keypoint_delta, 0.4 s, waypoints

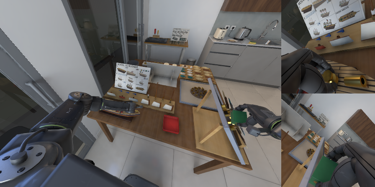R 408 341 210, 12 94 32, 34 -34 88, 45, tips 12 11 104, 20 69 105, 5 69 105, -8 36 47, -18 36 42. L -84 670 492, 4 100 8, 37 6 -93, 14, tips 12 -24 104, 19 -51 105, 5 -50 105, -9 -36 47, -18 -35 43. Base. Camera 1516, 0 69 72, 100 0 0

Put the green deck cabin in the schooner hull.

R500500500505495512496505486t502517497i499491499m500493499r500500500l500500500 L500504499496499512506501487t501487496i499507498m499509496r500501501l501501501
